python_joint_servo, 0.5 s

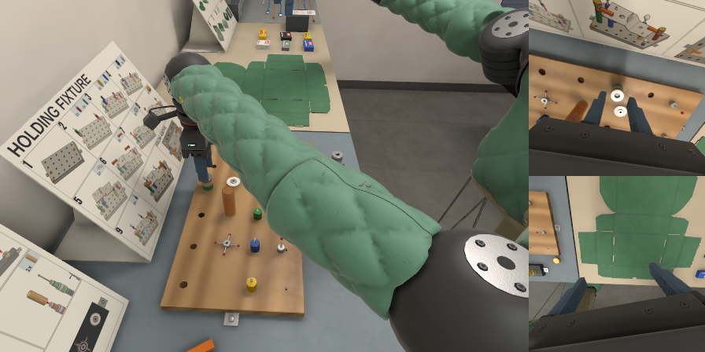R joints 53 90 -25 115 -78 115 -152, 528 -612 274, 0 0 -100, 0 -100 0, 110. L joints 94 7 -92 79 94 -88 57, 805 -203 60, -1 0 -100, -27 -96 0, 37. Torso joints 580. Base. Camera 798 336 516, -17 -72 -67, -98 22 1
right.servo_j([0.931, 1.569, -0.444, 2.008, -1.358, 2.005, -2.656])
right.gripper.move(0.110)
left.servo_j([1.633, 0.115, -1.613, 1.382, 1.638, -1.544, 0.989])
left.gripper.move(0.037)
torso.move(0.580)
base.move(0.000, 0.000, 0.000)

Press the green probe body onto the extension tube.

right.servo_j([0.931, 1.568, -0.444, 2.008, -1.358, 2.006, -2.657])
left.servo_j([1.624, 0.113, -1.618, 1.380, 1.627, -1.535, 0.989])
